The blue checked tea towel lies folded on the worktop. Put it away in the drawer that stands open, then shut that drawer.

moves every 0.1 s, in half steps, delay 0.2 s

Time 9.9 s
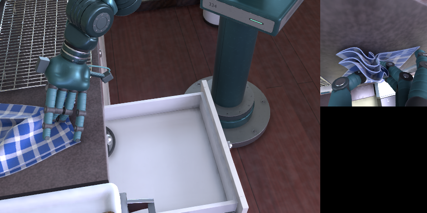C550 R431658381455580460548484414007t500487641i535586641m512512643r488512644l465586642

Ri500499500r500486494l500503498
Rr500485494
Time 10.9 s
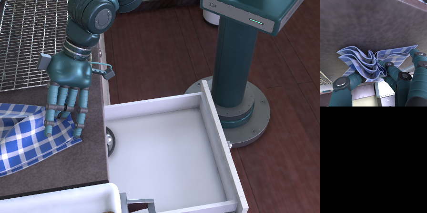C550 R434654383455580460548484414006t500487642i535578645m512511645r488511645l465586642

R546422521508498493500t500520490r500484493
R559408525510498492500
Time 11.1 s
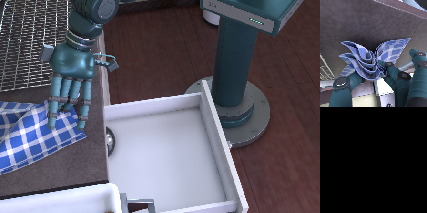C550 R437649384457581461548485414006t500487642i535578645m512511645r488511645l465586642

R567408526513496489500
R576412525514490486500
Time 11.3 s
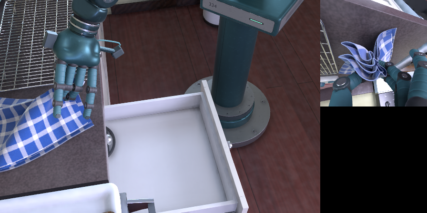C550 R442640387459584463549486414006t500487642i535578645m512511645r488511645l465586642

R585426517516480485500
R594434512517474487500
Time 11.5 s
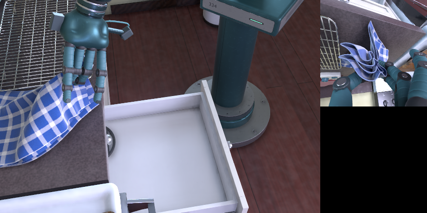C550 R448633389462586465549487414006t500487642i535578645m512511645r488511645l465586642

R598444506518470487500m500483493
R598452504518468487500
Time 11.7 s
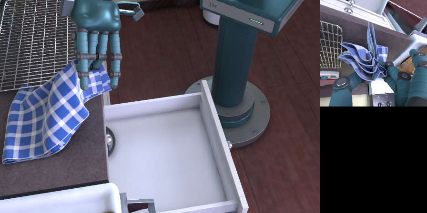C550 R457626391469589467556489418006t500487642i535578645m512511645r488511645l465586642

R598460504518466487500
R590472507517464487500
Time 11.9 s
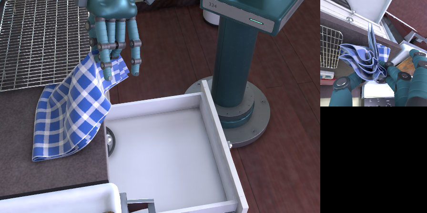C550 R469620391478593471565492425006t500487642i535578645m512511645r488511645l465587642

R584492507517462489500r500483493
R569518508516462492500
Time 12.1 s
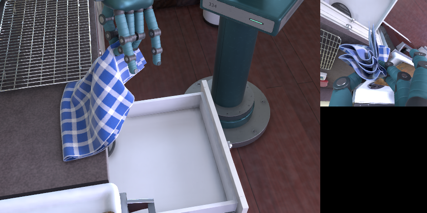C550 R476617392483595473572494430006t500487642i535578645m512511645r488511645l465587642

R562538511515462494500
R552554514513462495500r500483492
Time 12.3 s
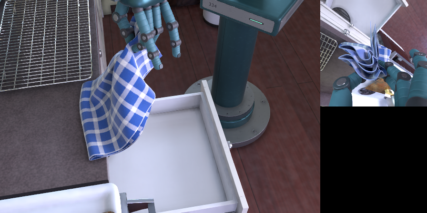C550 R486617393490597478582495443006t500487642i535578645m512511645r488510645l465587642

R550562513514462497500
R545566513514462497500t500520490
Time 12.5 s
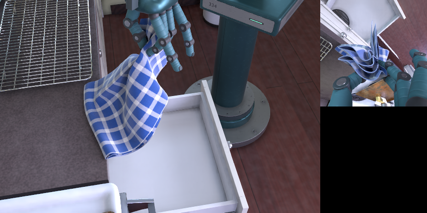C550 R490621394493598481587497451006t500487642i535578645m512511645r488510646l465587642

R546568515514462497500
R540570515512462498500
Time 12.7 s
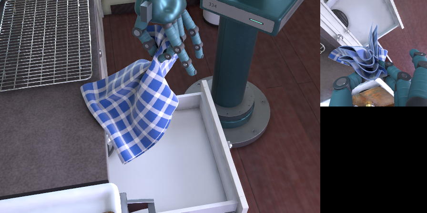C550 R495627396496599484593498462006t500487642i535578645m512511645r488510646l465587642

R538572511510462498500
R531580508508460499500
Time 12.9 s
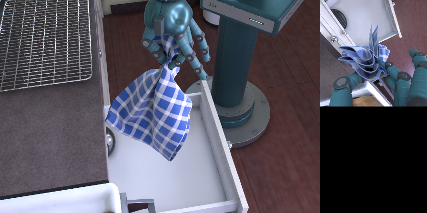C550 R500634397499599489597498475006t500487642i535578645m512511645r488510646l465587642

R521586505509460501500
R512596504507460502500
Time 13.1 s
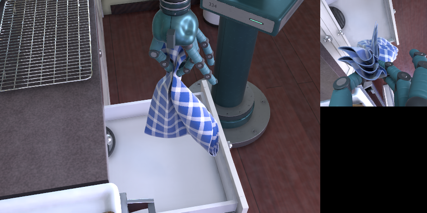C550 R504644399501600492600499491006t500487642i535578645m512511645r488510646l465587642

R508600504505462502500t500520490
R503602501503460501500
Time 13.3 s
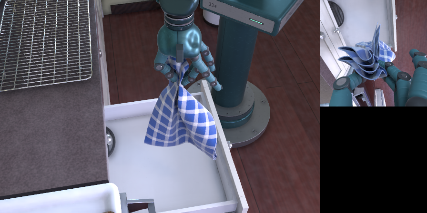C550 R505653399501600495600499505005t500487642i535578645m512511645r488510646l465587642

R499600498503460501500
R497600497505460502500
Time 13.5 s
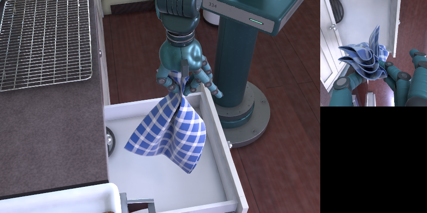C550 R506661399501600496599500515005t500488642i535578645m512512645r488510646l465587642

R499594498505464502500
R502582499503468501500
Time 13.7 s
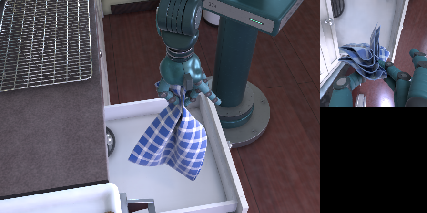C550 R505671399501600498596500529005t500488642i535578645m512512645r488510646l465587642

R500562500501476502500
R500540500501484502500
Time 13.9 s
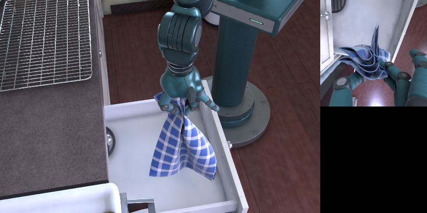C550 R505682399501600500591499542005t500488642i535578645m512512645r488510646l465587641

Rm500482492
hold
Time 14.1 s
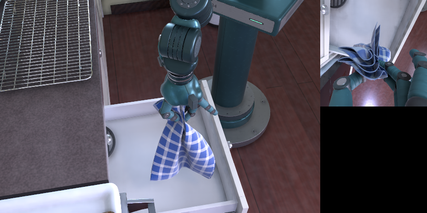C550 R505686399500600500588500547005t500488642i535578645m512512645r488510646l465587641

hold
R500500500
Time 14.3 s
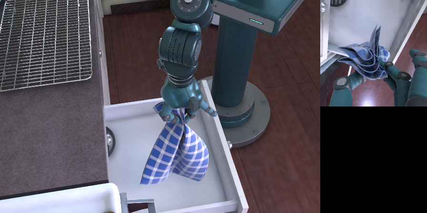C550 R505687399500600500587500549005t500488642i535578645m512512645r488510646l465587641

hold
hold
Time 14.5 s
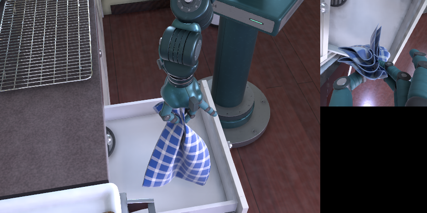C550 R505687399500600500587500549005t500488642i535578645m512512645r488510646l465587641

hold
hold
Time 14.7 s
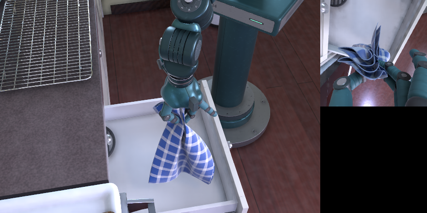C550 R505687399500600500587500549005t500488642i535578645m512512645r488510646l465587641

R497522499
R492550496
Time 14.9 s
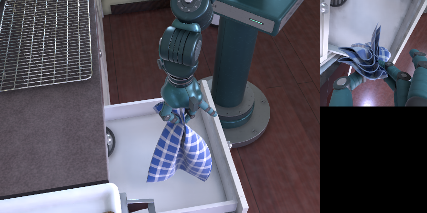C550 R505687399500600500587500549005t500488642i535578645m512512645r488510646l465587641

R487582494
R483596494
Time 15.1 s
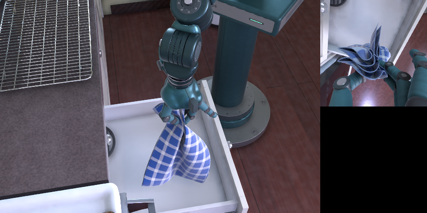C550 R505690399500600500587500549005t500488642i535578645m512512645r488510646l465587641

R480606499
R478604508
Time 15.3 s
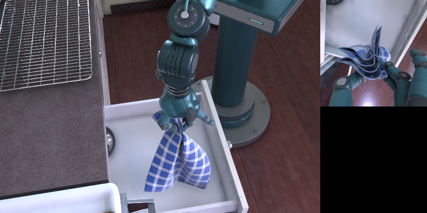C550 R504699398500600500587500549005t500488642i535578645m512512645r488510646l465587641

R473592531
R470578552
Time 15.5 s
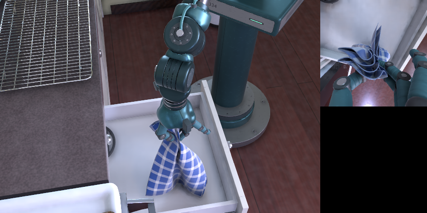C550 R501712398500600501587500549005t500488642i535578645m512512645r488510646l465587641

R465564567
R465560571
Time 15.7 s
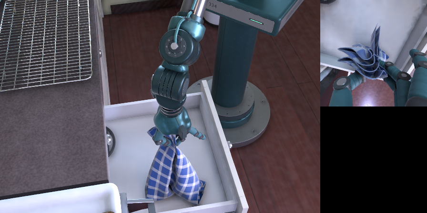C550 R498720403500600500587500549005t500488642i535578645m512512645r488510646l465587641

R465562571
R468566570
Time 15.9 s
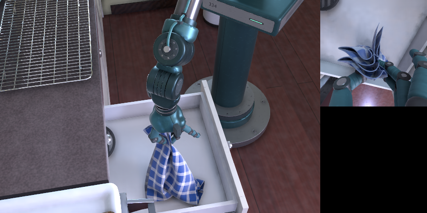C550 R494726410500600500587500549005t500488642i535578645m512512645r488510646l465587641

R468572570
R472572568
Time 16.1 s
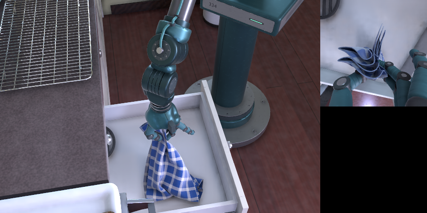C550 R492731415500600500587500549005t500488642i535578645m512512645r488510646l465587641

R472576566
R470578563
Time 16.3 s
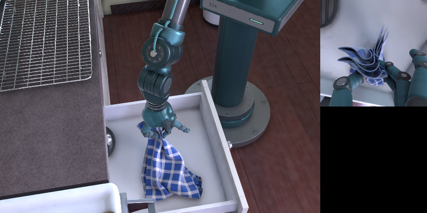C550 R488740424500600500587500549005t500488642i535578645m512512646r488510646l465587641

R475572552
R481562539
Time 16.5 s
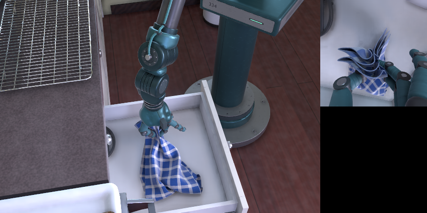C550 R486746429500600500587500549005t500488642i535578645m512512646r488510646l465587641

R489554528
R493550520
